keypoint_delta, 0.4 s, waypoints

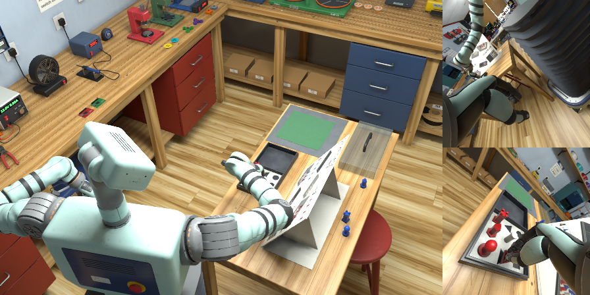R 59 1264 1121, 0 100 1, 77 -1 64, 2, tips 13 30 105, 17 41 104, 3 49 105. L -528 1208 981, 0 100 0, -97 0 23, 26, tips 12 -20 105, 18 -59 106, 4 -58 105. Base. Camera 1320, -4 69 72, 100 6 0

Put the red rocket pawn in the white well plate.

R500500502501500502491500498t498506498i501499500m500495498 L501500499495501502504501500t500500500i500499500m500501500 B500500500
